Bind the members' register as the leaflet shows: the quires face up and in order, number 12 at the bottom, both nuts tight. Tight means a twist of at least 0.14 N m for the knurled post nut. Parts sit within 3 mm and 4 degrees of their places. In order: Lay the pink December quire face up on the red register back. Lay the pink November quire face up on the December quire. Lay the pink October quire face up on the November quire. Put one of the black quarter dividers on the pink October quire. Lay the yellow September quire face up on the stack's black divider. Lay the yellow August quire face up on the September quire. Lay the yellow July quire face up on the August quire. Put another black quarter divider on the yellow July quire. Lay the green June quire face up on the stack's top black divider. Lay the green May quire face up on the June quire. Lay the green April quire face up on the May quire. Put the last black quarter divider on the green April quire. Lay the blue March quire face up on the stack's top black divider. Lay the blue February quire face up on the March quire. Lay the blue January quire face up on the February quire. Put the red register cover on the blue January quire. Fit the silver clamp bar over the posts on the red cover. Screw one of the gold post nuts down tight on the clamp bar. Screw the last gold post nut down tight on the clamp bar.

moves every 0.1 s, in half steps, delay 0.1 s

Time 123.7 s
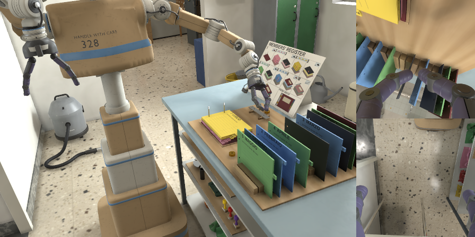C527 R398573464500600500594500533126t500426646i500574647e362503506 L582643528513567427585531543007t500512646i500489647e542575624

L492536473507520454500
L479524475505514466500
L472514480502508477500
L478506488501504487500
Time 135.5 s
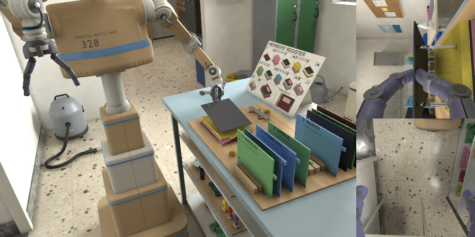C527 R398574463500600500594500533126t500426646i500574647e363503505 L534647565485498401496600499000t500506645i500494646e512595650

hold
L496498502
L497502503500502500500
L497504503
L499504501
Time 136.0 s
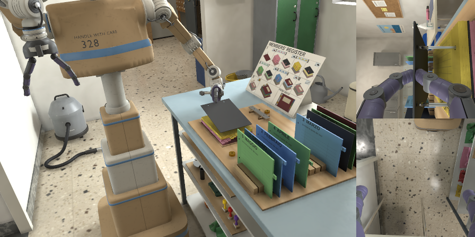C527 R398574463500600500594500533126t500426646i500574647e363503505 L534647565485498401496600499000t500506645i500494646e512595649

L497506500
L497504500
hold
L496498502
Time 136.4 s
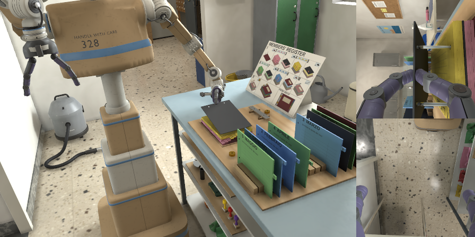C527 R398574463500600500594500533126t500426646i500574647e363503505 L534649565484499401496600499000t500506645i500494646e513596648

Lt500474484i500541466
hold
L499498501t500480489i500534477
L499508501506500503500t500493497i500513494
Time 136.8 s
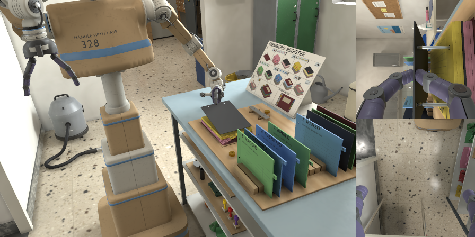C527 R398574463500600500594500533126t500426646i500574647e363503505 L534649565484499401496600499000t500506645i500494646e513596648

L497518500513500504500t500501500i500499500
L499516499523500508500t500503500i500497500
L500508497531500510500
L500504497536500512500
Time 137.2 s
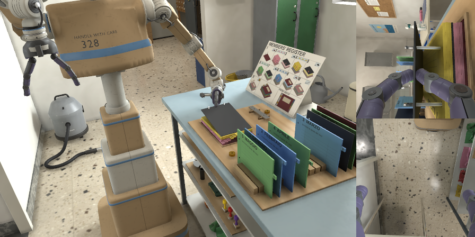C527 R398574463500600500594500533126t500426646i500574647e363503505 L534653565484507401492599508000t500508645i500491647e513595649

L499504499536500512500
L496504504530500509500
L495504511523500508500
L492504520513500504500t500500499
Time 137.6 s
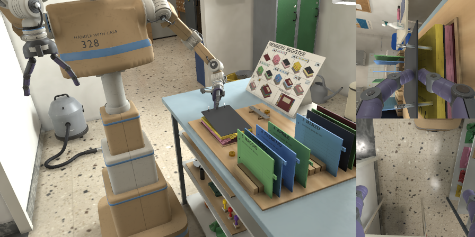C527 R398574463500600500594500533126t500426646i500574647e363503505 L534655564483529406485593532003t500510645i500490646e513590654

L490500526
L488486524
L489468517500498497500
L493446510500496489500t500501501i500499500
